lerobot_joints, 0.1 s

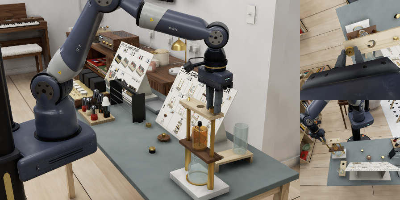R joints 55 41 63 0 75 138, 366 -441 324, 0 0 -100, 23 97 0, 27. Torso joints 573. Base. Camera -497 -1098 762, 63 69 -36, 73 -68 -2
{"j1.pos": 55.2, "j2.pos": 41.3, "j3.pos": 63.3, "j4.pos": -0.1, "j5.pos": 75.2, "j6.pos": 138.1, "grip.pos": 24, "t1.pos": 572.8, "forward.pos": 0.0, "left.pos": 0.0, "turn_left.pos": 0.0}

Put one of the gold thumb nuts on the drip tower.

{"j1.pos": 55.2, "j2.pos": 41.3, "j3.pos": 63.2, "j4.pos": -0.1, "j5.pos": 75.4, "j6.pos": 151.9, "grip.pos": 20, "t1.pos": 572.8, "forward.pos": 0.1, "left.pos": 0.0, "turn_left.pos": 0.0}
